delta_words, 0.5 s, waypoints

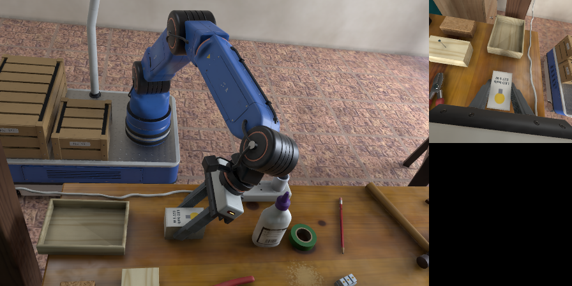R 39 700 487, -53 84 -7, -13 0 99, 49. Camera 726, 11 67 73, 99 -16 0

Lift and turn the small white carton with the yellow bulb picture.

R left 1 up 2 away 1 close 2
